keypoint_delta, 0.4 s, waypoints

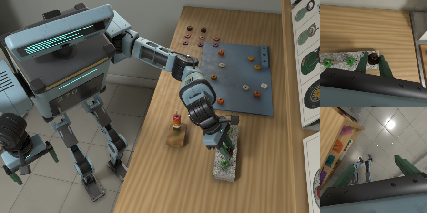R -421 812 453, 0 100 0, -78 0 -62, 110. L 206 909 563, 51 82 -26, -46 0 -89, 29. Base. Camera 1055, -3 76 65, 100 4 0

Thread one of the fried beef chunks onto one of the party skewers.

L499557500503500505497500494 B500500500
